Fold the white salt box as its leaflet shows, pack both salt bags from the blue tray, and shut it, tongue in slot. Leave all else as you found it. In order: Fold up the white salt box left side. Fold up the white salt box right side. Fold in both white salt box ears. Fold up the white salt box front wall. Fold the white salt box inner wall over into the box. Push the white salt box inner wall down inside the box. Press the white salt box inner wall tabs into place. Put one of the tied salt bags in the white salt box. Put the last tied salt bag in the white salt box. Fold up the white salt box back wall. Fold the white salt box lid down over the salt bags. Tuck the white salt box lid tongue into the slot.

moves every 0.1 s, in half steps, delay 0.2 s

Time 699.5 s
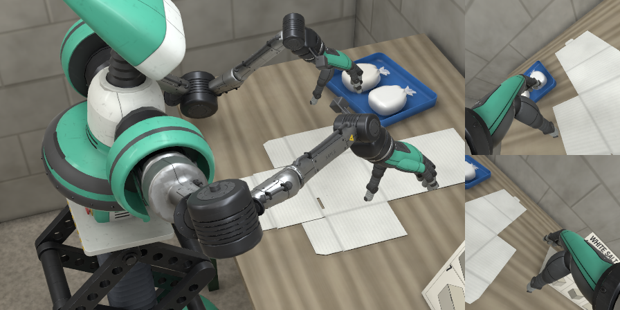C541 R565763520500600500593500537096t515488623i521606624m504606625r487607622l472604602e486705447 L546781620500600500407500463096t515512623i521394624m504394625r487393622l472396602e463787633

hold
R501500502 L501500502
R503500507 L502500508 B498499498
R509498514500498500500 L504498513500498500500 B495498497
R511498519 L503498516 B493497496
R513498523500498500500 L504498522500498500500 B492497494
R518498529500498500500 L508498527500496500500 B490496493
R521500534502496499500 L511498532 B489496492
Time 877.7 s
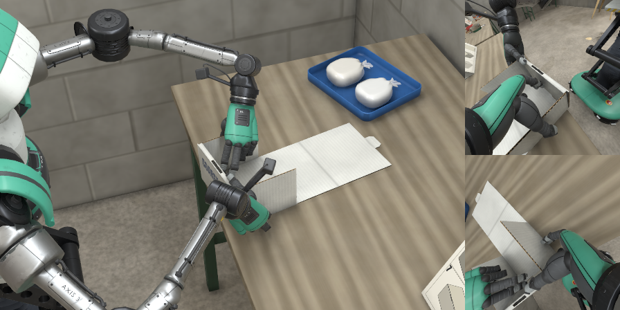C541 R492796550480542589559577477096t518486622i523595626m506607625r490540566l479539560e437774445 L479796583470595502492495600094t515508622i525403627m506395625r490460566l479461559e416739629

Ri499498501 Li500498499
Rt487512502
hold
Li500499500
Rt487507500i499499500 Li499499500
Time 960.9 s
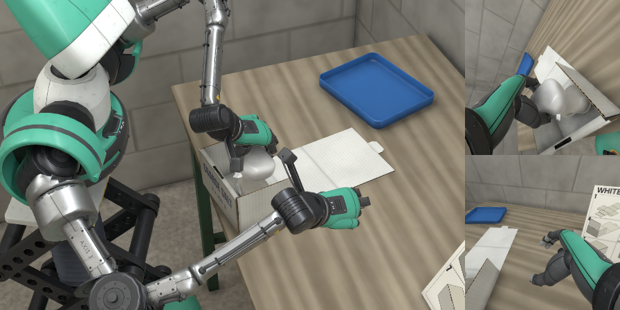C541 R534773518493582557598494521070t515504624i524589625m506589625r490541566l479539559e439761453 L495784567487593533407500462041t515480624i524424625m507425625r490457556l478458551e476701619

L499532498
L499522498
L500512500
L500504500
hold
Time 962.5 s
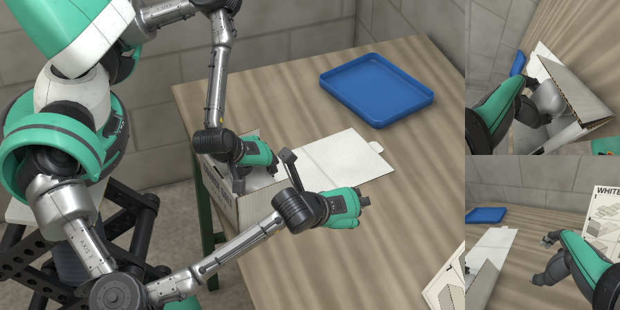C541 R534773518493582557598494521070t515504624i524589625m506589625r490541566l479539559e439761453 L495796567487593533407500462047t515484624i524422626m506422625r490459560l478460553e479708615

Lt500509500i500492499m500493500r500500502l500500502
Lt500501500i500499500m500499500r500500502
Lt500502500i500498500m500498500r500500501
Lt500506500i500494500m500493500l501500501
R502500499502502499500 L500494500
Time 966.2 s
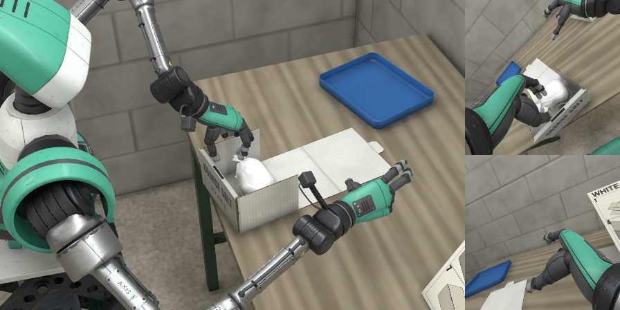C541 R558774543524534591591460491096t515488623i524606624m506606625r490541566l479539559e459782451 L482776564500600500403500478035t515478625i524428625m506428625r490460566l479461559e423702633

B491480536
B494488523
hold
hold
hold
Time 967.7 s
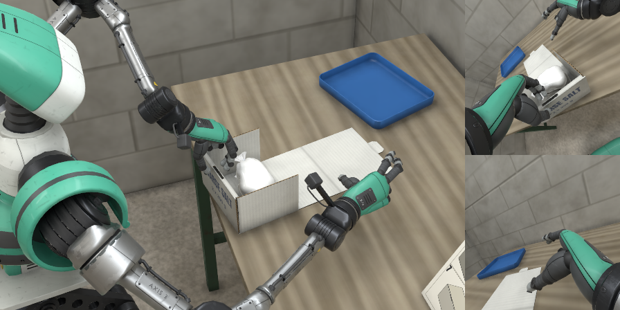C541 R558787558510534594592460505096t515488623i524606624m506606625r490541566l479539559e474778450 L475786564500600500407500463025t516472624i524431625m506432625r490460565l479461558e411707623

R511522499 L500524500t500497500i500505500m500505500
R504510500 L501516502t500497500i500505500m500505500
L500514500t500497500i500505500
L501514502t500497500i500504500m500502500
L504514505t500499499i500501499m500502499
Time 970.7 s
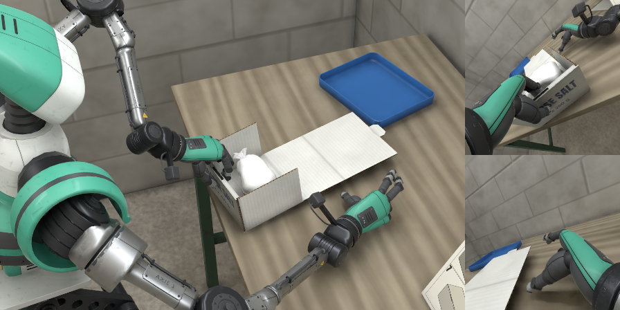C541 R559802561510534593592460504096t515488623i524606624m506606625r490541566l479539559e478777456 L476795564521597511409524465008t516468624i523444624m506446624r490456556l478459551e417710619

R492506515495500503500
R484508523492498502500
R479508530494496501500
R476504538496498502500
R478502542
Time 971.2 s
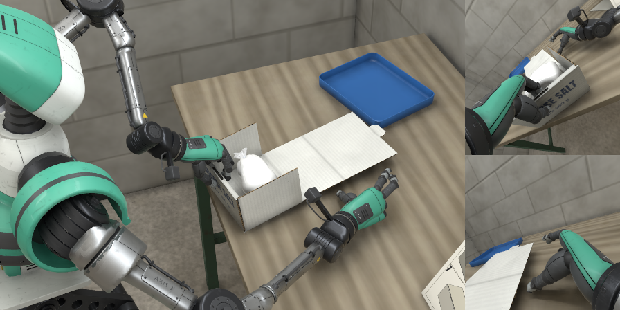C541 R557803565509538592592461507096t515488623i524606624m506606625r490541566l479539559e476779457 L476795564521597511409524465008t516468624i523444624m506446624r490456556l478459551e417710619

R482502533
R489500523t501500500
R493500514t502499500
R496500506500500500500 L499512503
Rt503498500
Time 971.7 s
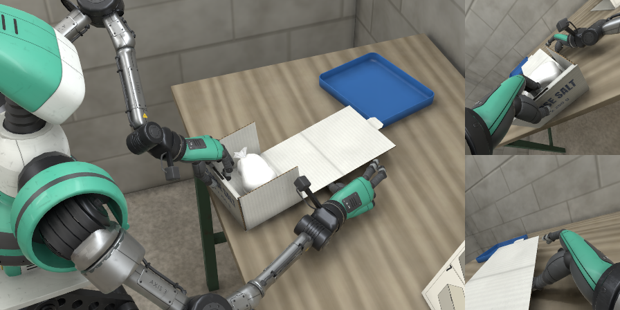C541 R552804573508539592592462508096t513489623i524606624m506606625r490541566l479539559e470789464 L476795564521597511409524465008t516467624i523444624m506446624r490456556l478459551e417710619

hold
Rt503499500
hold
Rt502499500
hold
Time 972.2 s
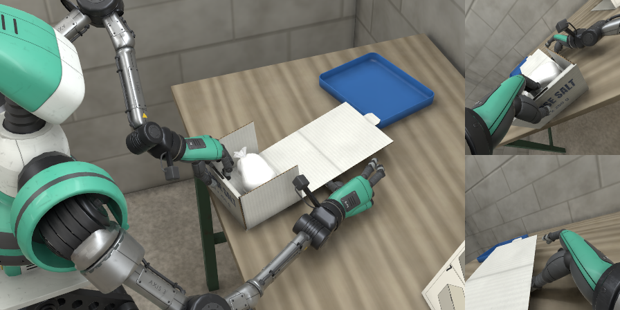C541 R551804573508539592592462508096t515488623i524606624m506606625r490541566l479539559e470789465 L476795564521597511409524465008t516467624i523444624m506446624r490456556l478459551e417710619

hold
hold
hold
R503500501
hold
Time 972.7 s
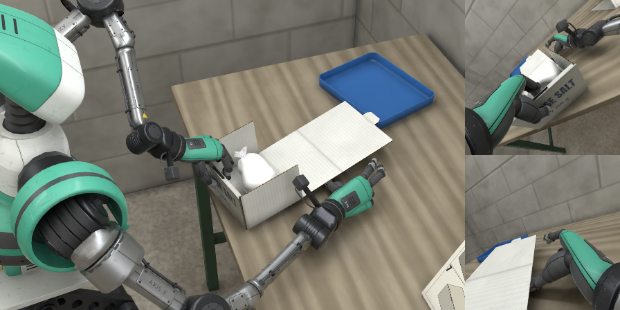C541 R551804573508539592592462508096t516487623i524606624m506606625r490541566l479539559e470789465 L476795564521597511409524465007t516467624i523444624m506446624r490456556l478459551e417710619

Rt500499500
hold
Rt500501500
Li499502499
hold
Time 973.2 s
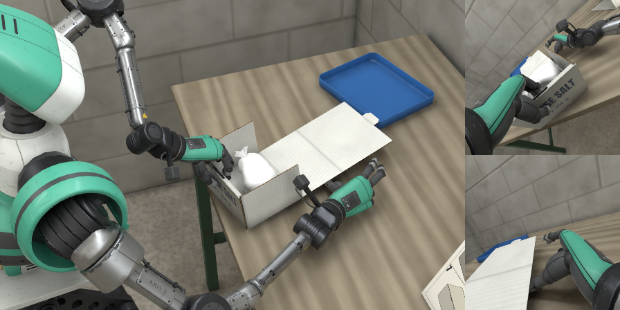C541 R552804573508539592592462508096t515487623i524606624m506606625r490541566l479539559e470789465 L476795564521597511409524465007t516467624i523443624m506446624r490456555l478459551e417710619

hold
hold
hold
Rt500499500
hold
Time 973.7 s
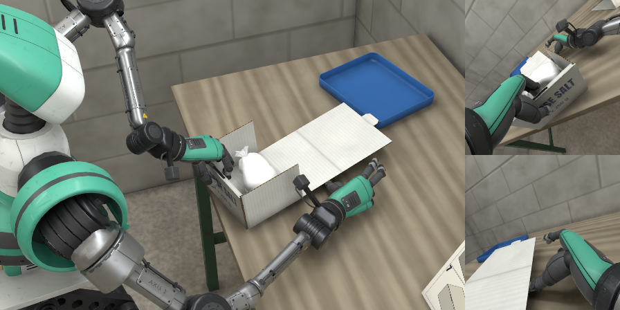C541 R552804573508539592592462508096t515488623i524606624m506606625r490541566l479539559e470789465 L476795564521597511409524465007t516467624i523443624m506446624r490456555l478459551e417710619

hold
hold
Rt501501500
hold
hold
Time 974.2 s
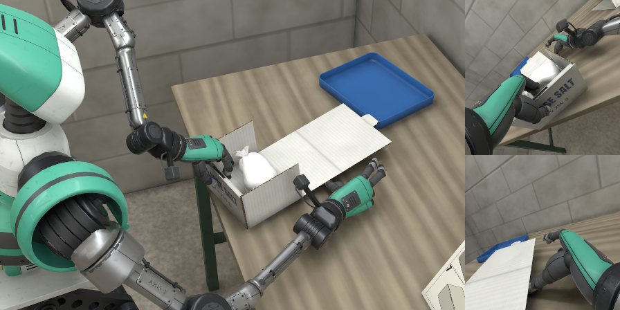C541 R552804573508539592592462508096t515487623i524606624m506606625r490541566l479539559e470789465 L476795564521597512409524465007t516467624i523443624m506446624r490456555l478459551e417710619

Rt503501500 Li500503499
hold
Rt502500500
Rt500500501
hold
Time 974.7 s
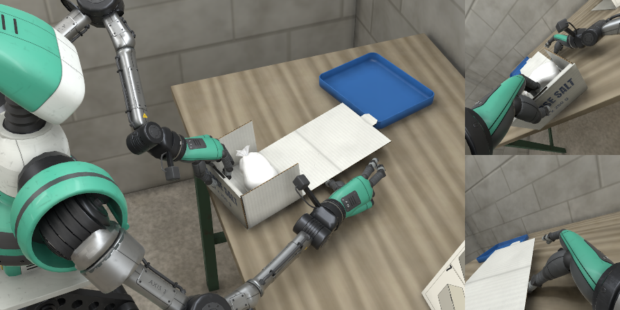C541 R552804573508539592592462508096t516488622i524606624m506606625r490541566l479539559e470789465 L476795564521597512409524465007t516467624i523443624m506446624r490456555l478459551e417710619

hold
hold
hold
hold
hold
hold
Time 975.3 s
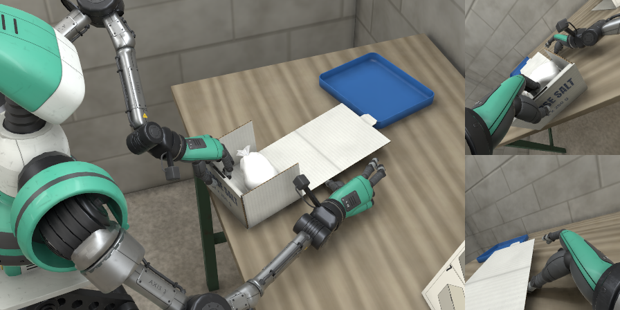C541 R552804573508539592592462508096t515488623i524606624m506606625r490541566l479539559e470789465 L476795564521597512409524465007t516467624i523443624m506446624r490456555l478459551e417710619

hold
hold
Lt501491497
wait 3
Rt500500499
hold
hold
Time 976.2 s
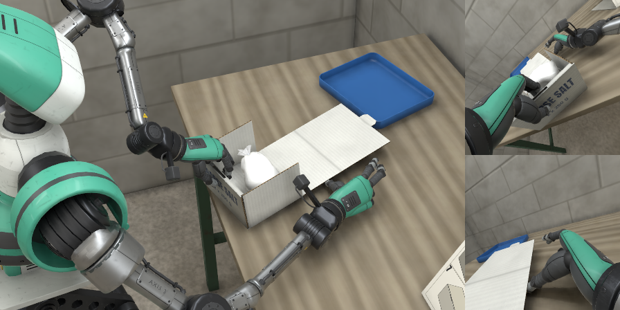C541 R552804573508539592592462508096t515488623i524606624m506606625r490541566l479539559e470789465 L476795565521597512409524465007t516467624i523443624m506446624r490456555l478459551e417710619

Lt500491498
Rt500500501
hold
hold
Rt501500499
hold
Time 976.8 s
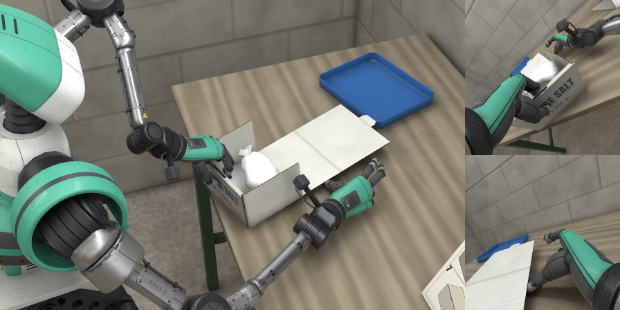C541 R552804573508539592592462508096t515488623i524606624m506606625r490541566l479539559e470789465 L476795565521597512409524465007t516467624i523443624m506446624r490456555l478459551e417710619

hold
Rt502500500
Rt501498499
Rt500496498
hold
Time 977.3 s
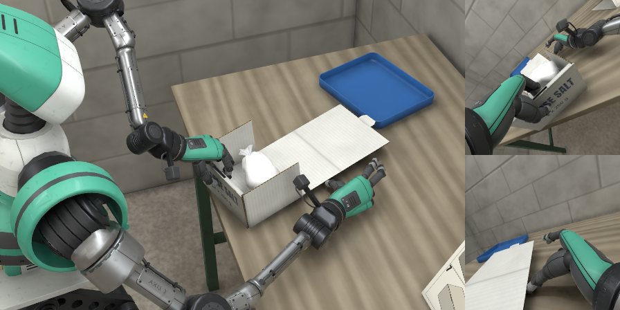C541 R552804573508539592592462508096t515488622i524606624m506606625r490541566l479539559e470789465 L476795565522597512410524465007t516467624i523443624m506446624r490456555l478459551e417710619

hold
hold
hold
hold
hold
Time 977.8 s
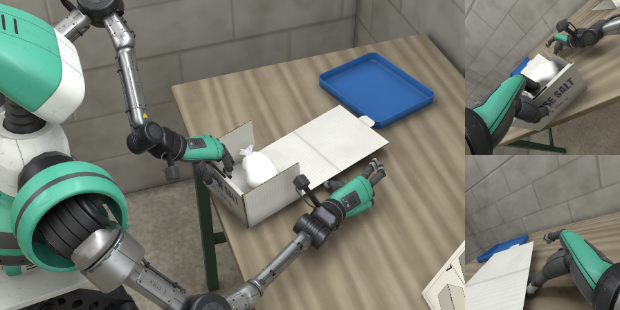C541 R552804573508539592592462508096t515484620i524606624m506606625r490541566l479539559e470789465 L476795565521597512409524465007t516467624i523443624m506446624r490456555l478459551e417710619

Rt501501501
Rt501502502
R500500504500498500500t501503502 Lt501489497i500504499m499502499
R503498510500492500500t501503502 Lt501488496i499505498m499503498
R511500508500490500500t501503501 Lt501487496i499506498m500504498
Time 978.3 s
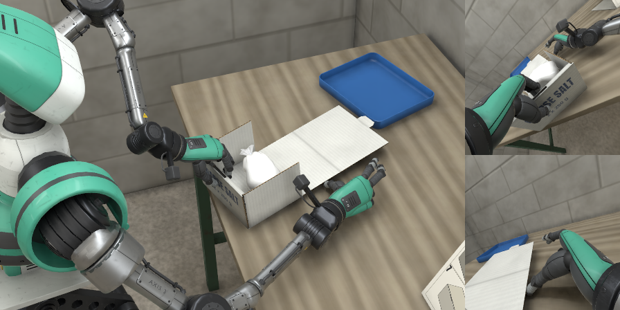C541 R552804573508539592592462508096t515485621i524606624m506606625r490541566l479539559e470789465 L476795565522597512409524465007t516467624i523443624m506446624r490456555l478459551e417710619

R519504507500490500500 Lm500504499
R525504497500488500500t501501500e559404512 L497512499499500498500i499507498
R523502489 L494512496501500493500
R515502489498496501500t500499500 L491512495504498489500t500488496i499506498
L490512494505498491500t500489497i500505498m500502499
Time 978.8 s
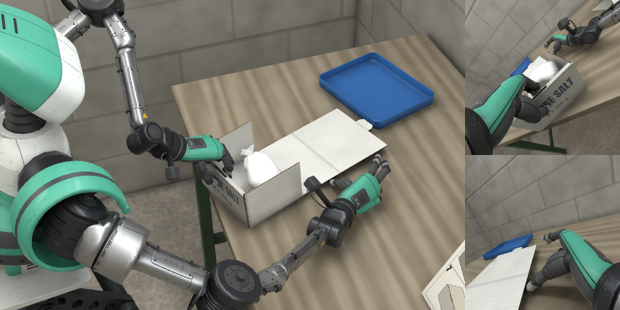C541 R556803575500539592590461517096t515488623i524606624m506606625r490541566l479539559e484771465 L477794565522597512410525465007t517466624i523443625m506446624r490456556l478459551e417710619

L490512494505500491500t500491498i500504499
L491512495504500489500t500492498m500501499
L491512495504500489500t499493498e513522496
L492512497t499494498i500503499m500501499e509530505
L495512498501500497500t499495499i500502499m500501500r500501501e506528508
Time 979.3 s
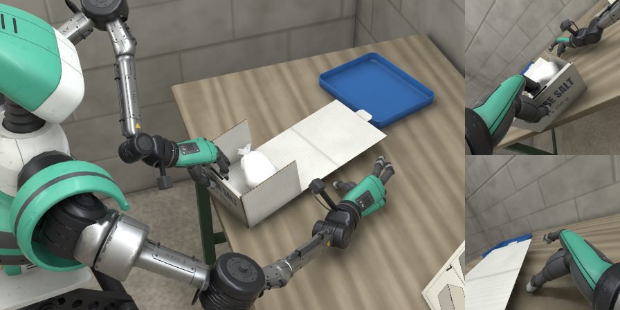C541 R556804574498539592590461518096t515487623i524606624m506606625r490541566l479539559e485767465 L475795563531594517412535467007t517467624i523443625m506446624r490456556l478459551e420711616

Lm500501500r500502502l501500501e504518503
Li499504499
Li499504499
Lt499496499i499503499m500500499
Lt499497499i500502499r500502502l500501501
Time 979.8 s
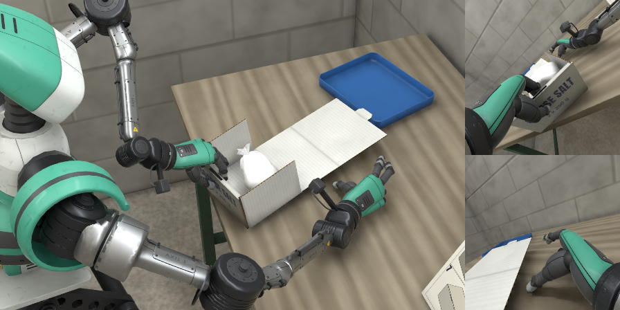C541 R556804574498539592590461518096t515487623i524606624m506606625r490541566l479539559e485767465 L475794563533593519413537467008t516467625i524442625m506445625r490456557l478459552e421715617

Lt499498499i500501499m500499500r500502503l500501502
Li500503499r500502503l500501502
Lt499496499i499504499m500501500
Lt500492498i499507498m500504499r500501501l501500500
Lt500490497i499508497m500505498r500501499l501499498
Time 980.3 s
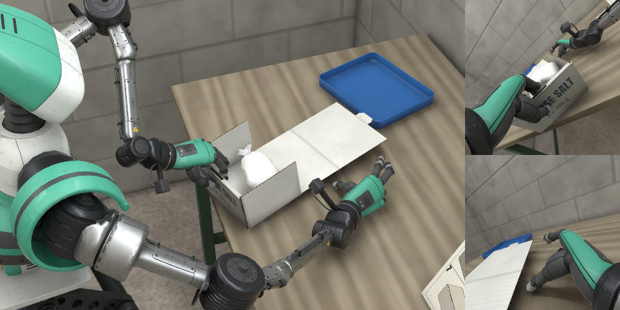C541 R556804574498539592590461518096t515487623i524606624m506606625r490541566l479539559e485767465 L475794563533593519413537467009t516467624i524441625m506444625r490457559l478460554e421715617

Lt500492498m500503499r500500498
Li499506498l500499498
Lt500493498
Li499504499m500501500r500501499
Lt500494499
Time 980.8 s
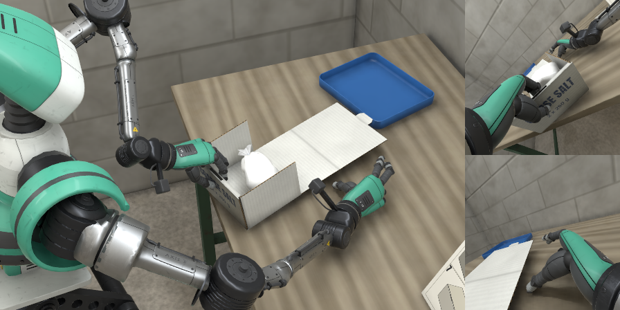C541 R556804574498539592590461518096t515487623i524606624m506606625r490541566l479539559e485767465 L475794563533593519413537468008t516466624i524442625m506445624r490456557l478459552e421715617

Lt500495499r500501500
hold
Lt500496499i499503499m499500500r500502501l501500501
Lt499497499i500502499m500499500r500502502l501501502
Lt499498499r500503503l501501503
Lr500502503
Lt500496499i499505499m500501500r500502503l500501502
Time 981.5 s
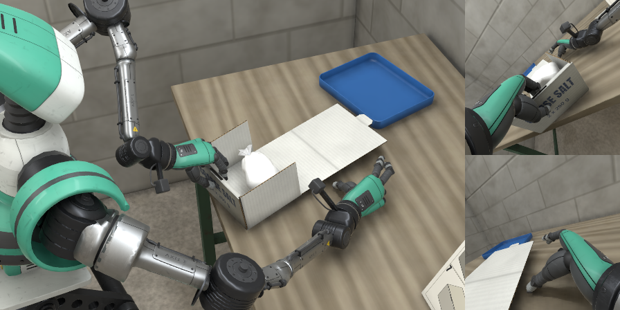C541 R556804574498539592590461518096t515487623i524606624m506606625r490541566l479539559e485767465 L475794563533593519413537467009t516467624i524442625m506445625r490456558l479459553e420715617

Lt499492498i499504499m500503499r500501501l500500501
Lt500491497i499505498m500504498r500501499l500499498
Lt499493498i499505498r500500498
Li499504499m499503499
Li499504499l500500499
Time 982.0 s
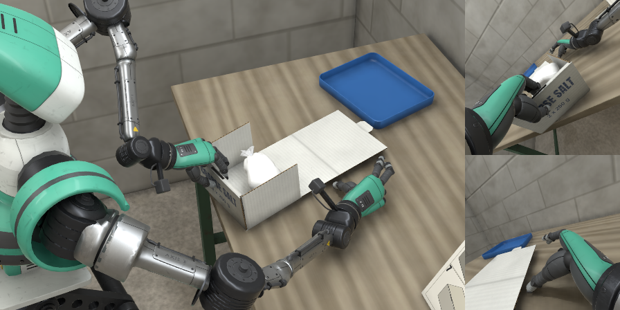C541 R556804574498539592590461518096t515487623i524606624m506606625r490541566l479539559e485767465 L475794563533593519413537468008t516465624i524441625m507444625r489457559l478460554e421714617

Lt500492498l500500499
hold
Lt501485495i499508497m500506497
Lt502477491i498512496m500510495
Lt502471487i497515494m499512493
Lm499512493r500501499
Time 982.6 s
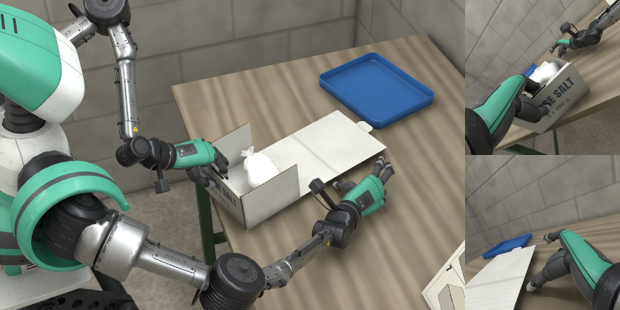C541 R556804574498539592590461518096t515487623i524606624m506606625r490541566l479539559e485767465 L475794563533593519413537468007t516465624i524441625m506445625r489456558l478459552e420714617

L496514500t502471487i498515494m499512493l500499499
L494514501
L493514499
L493514499
L493516499
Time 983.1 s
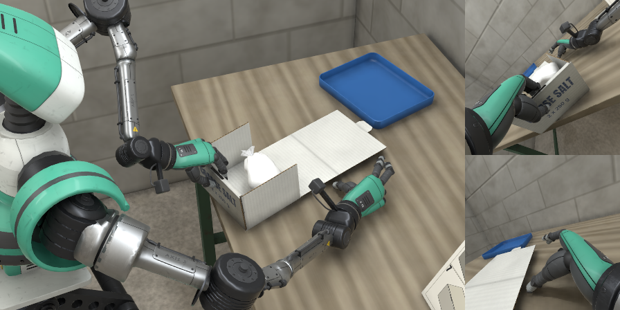C541 R556804574498539592590461518096t515487623i524606624m506606625r490541566l479539559e485767465 L475794563533593519413537468005t516464624i524442625m504446624r489455558l478458551e420715617

hold
L494516501
hold
hold
hold
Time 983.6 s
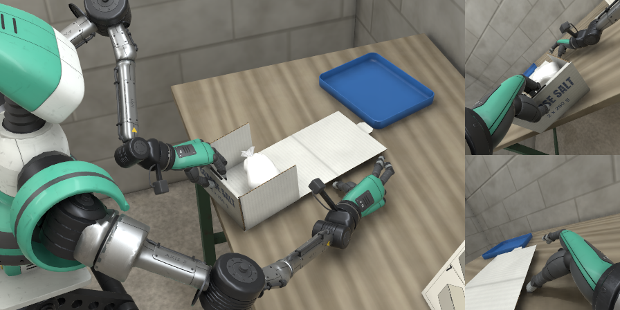C541 R556804574498539592590461518096t515487623i524606624m506606625r490541566l479539559e485767465 L474794563533593519413537468005t516464624i524442625m504445625r489455557l478458551e421715616

hold
R499502503500496500500
R498504505497492499500
R494504512497492499500
R490502516498494501500
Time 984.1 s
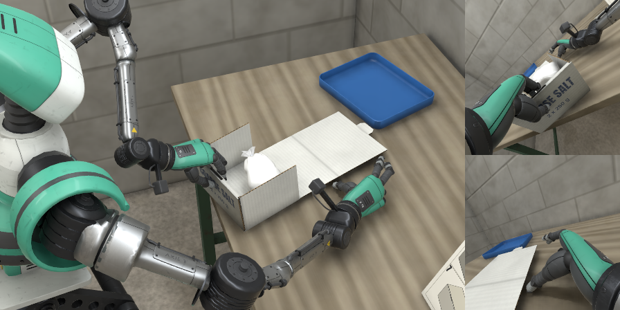C541 R556804574497539592590461519096t515487623i524606624m506606625r490541566l479539559e486766466 L474794563533593519413537468005t516464624i524442625m504445625r489455557l478458551e421715616

R488500517501496502500
R490496516504498503500
R494490510507500505500
R498482501512500507500
R500480496514498511500t501500500
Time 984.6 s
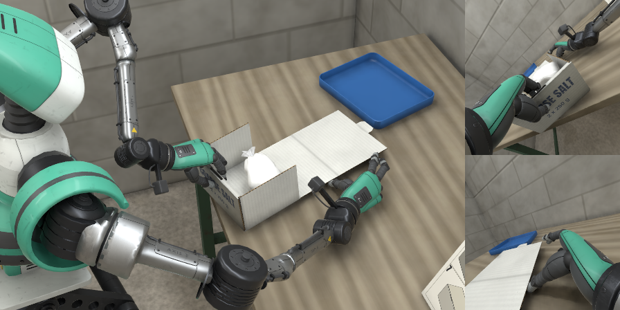C541 R553804577493539592589462524096t514487623i524606624m506606625r490541566l479539559e487765468 L474794563533593519413537468005t516464624i524442626m504445625r489455557l478458551e421715616

R497480495513496514500t502500500 Lm501513493r500501499
R496478495513494518500
R496478497510490522500t503500500
R494478501510486520500
R492480502506482517500t504499500
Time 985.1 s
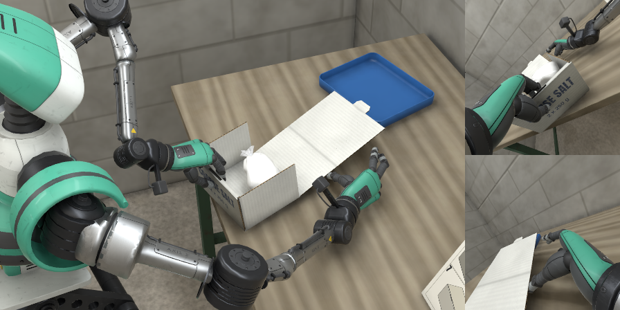C541 R552799577486527595593470522096t513489623i524606624m506606625r490541566l479539559e487763467 L474794562533592519413538468005t516464624i524442626m503446624r489456556l478458551e421715616

R490482503503480516500t504499499 L500514504
R492486502502484513500t504497499
R496492502502490508500t504495498
hold
Rt505496498
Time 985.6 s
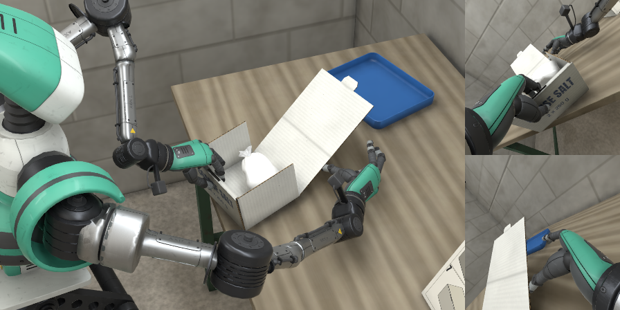C541 R549793577469518593592482534096t514489622i524606624m506606625r490541566l479539559e490755470 L473794562533593519413537468005t516464624i524442625m503446624r489456556l478458551e421715616

hold
hold
hold
Rt503498500
R500502500 L503514505496498502500t502473488i497514494m503511494
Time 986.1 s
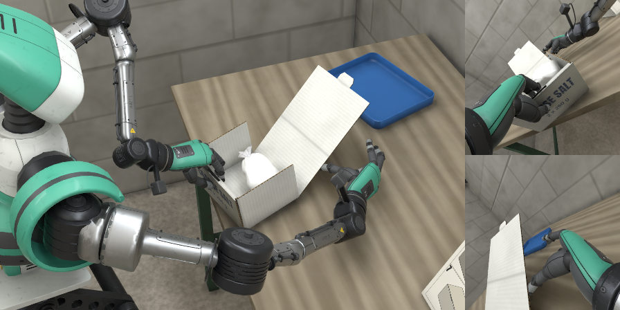C541 R549793577467517593592483536096t515485621i524606624m506606625r490541566l479539559e490755470 L473794562533593519413537468005t516464624i524442625m503446624r489456556l478458551e421715616

R500504500498500501500 L504512505494496505500t502476490i497513495m503510495
R498506501t503498499 L507510505489494514500t501477491i497512496
R496506500496498502500 L510508506484492521500t501479491i498511496m499510495
R493506499496496502500 L511506508482490527500t501479492i498510496
R493502499496494502500 L509504509482490527500t501480492m499509495
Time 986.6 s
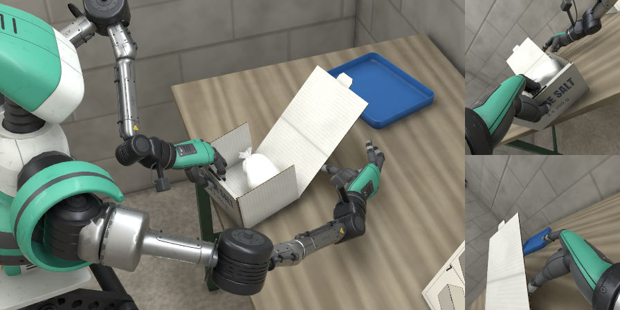C541 R549793577467518593592483536096t515485621i524606624m506606625r490541566l479539559e490755470 L474794563527595517412532464005t517464624i523442625m506445625r489456555l478458551e420715618

R490498498497490504500t502499500 L505504506483492524500e486502518
R484490499495486503500 L502504504485494520500t502481493i499508497e492502511
R480486501495482503500 L502504504487494515500
R478486500495480503500 L501502502491496509500
R477488498492480502500 L498502501495498504500
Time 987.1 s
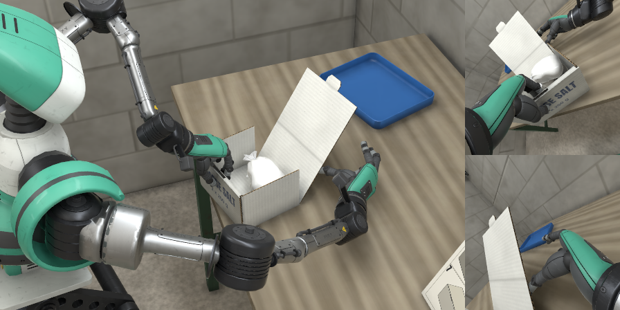C541 R546794576459520589589486544096t515486621i524606624m506606625r490541566l479539559e491752470 L475794564505600504411506455005t516464624i523443625m505445624r489456556l478458551e416715622

R476488496492482502500 L498502501i499506498m500508496
R475490494492484502500
R477492493492488502500
R480496494492490502500
R487498495
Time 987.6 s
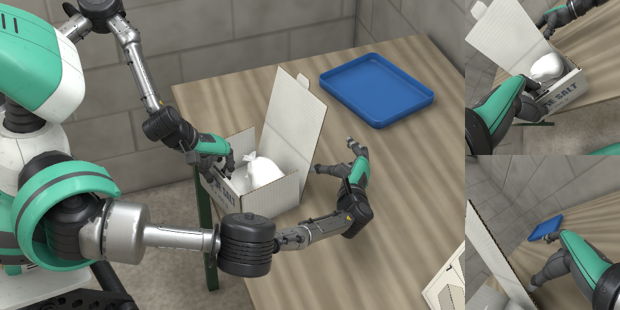C541 R539791575445525579580490559096t515486622i524606624m506606625r490541566l479539559e492746472 L476794564501600500412501453006t516465624i524444625m505445624r489456556l478458551e416716623

R495500498498496501500 Lt504480492
R499498498498498501500t501498499
Rt500498499
hold
hold
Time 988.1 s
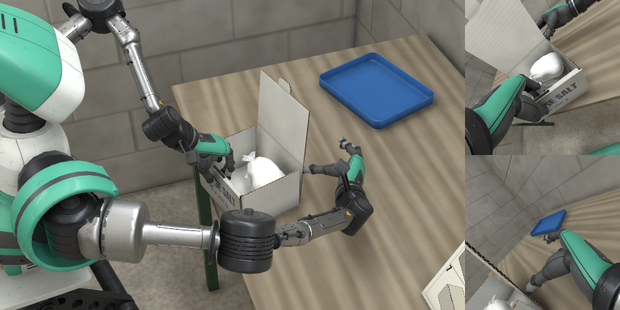C541 R536790574440528575577493563096t516486622i524606624m506606625r490541566l479539559e492743471 L476794564501600500412501453006t516465624i524444625m505445624r489456556l478458551e416716623

Rt500498499
hold
Rt499498499
R497502499t499497499 Lt504480492i499505498
hold
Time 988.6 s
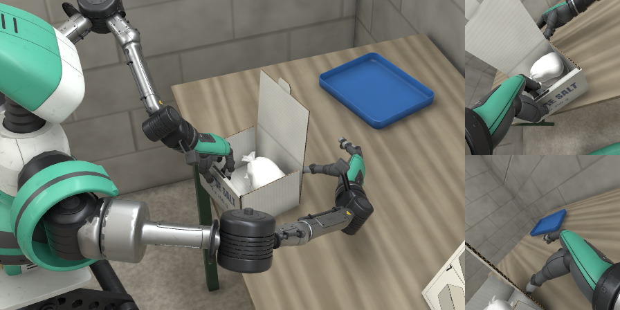C541 R536790574440528575577494563096t516486621i524606624m506606625r490541566l479539559e492743471 L476794564501600500412501453006t516465624i524444625m505445624r489456556l478458551e416716623

hold
Rt499498499
Rt499499499
R502498499 L500502500
R504498498500502500500t499499499 L503502501501502502500
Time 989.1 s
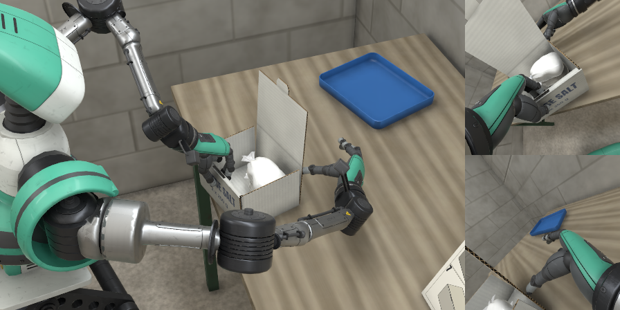C541 R536790574440528575577494563096t516485621i524606624m506606625r490541566l479539559e492743471 L476794564501600500412501453006t516465624i524444625m505445624r489456556l478458551e416716623

R506498499500504500500t499498499 L507502501501504502500
R510500497500506500500 L516500501500506500500t505479492i499504499m500508497
R513500496500506500500 L521500501500506500500
R515500495500508500500 L522502500500508500500
R515500495500508500500 L522502500500508500500
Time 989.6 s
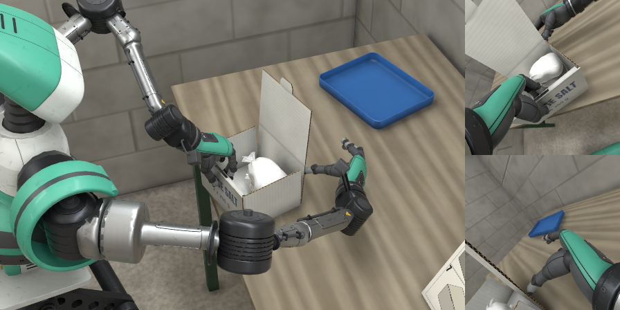C541 R537790574443528577579494561096t514486621i524606624m506606625r490541566l479539559e492743470 L477794564500600500410500456006t517465624i524444625m505446624r489456556l478458551e416716623

R512500497500508500500t501498499 L523500502498508501500
R513500498500508500500 L521500503500508500500t504480492
R510502497500506500500 L521500501499506498500t503481493i499504499m500506498
R508502498500504500500 L518500500499504498500t501491497i499502499m500503499
R504502498 L513498500500504500500t499500500i500501500m500499500
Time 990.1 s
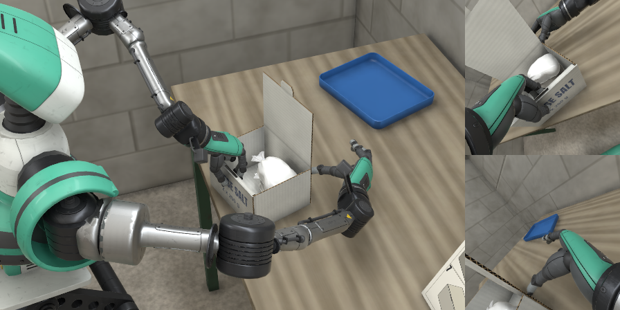C541 R541790573448528581583494555096t514485621i524606624m506606625r490541566l479539559e492744469 L483794564500600501407500463006t518465624i524443625m505447624r489456556l478458551e416717623

R502500499500502500500t501498499 L510496502500502500500t500501500i500499500
L508494503t500498499e499492498
L505486502t501497499i500498500m500499500
L504476503m500499500
L504456505t500502499i500493500m500491500r500501501l500501501
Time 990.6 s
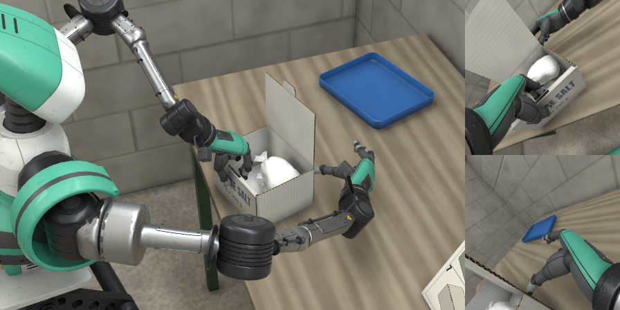C541 R542790573450528582584494554096t515486621i524606624m506606625r490541566l479539559e492744468 L485794564500600500406500465012t517471625i524443625m505446624r489456556l478458551e416717623

L504438503t499508499i500488500m500485501r500500503l500500503
L510426502501498497500t498515499i500484501m500481502r500501504l501501504e486466498
L519418502502498495500t497517499i500485500m501484501r501502507l502503504e488462493
L529416504505496491500t498508500i500491500l501502505e492464488
L537418507506492488500r500500502e498470483
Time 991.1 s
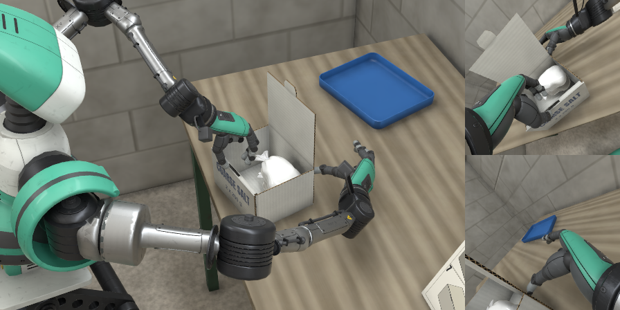C541 R542790573450528582584494554096t515486621i524606624m506606625r490541566l479539559e492744468 L487779565502600500407502464039t516482624i524427626m506428625r490458560l478459554e414712623

L540422505507492486500t500498500m500498500r500500502l500500503e502474481
L539428503507492486500t500498500e505476478
L534438501506494488500e503476479
L521456501503496492500r500501501
L512472501502498495500
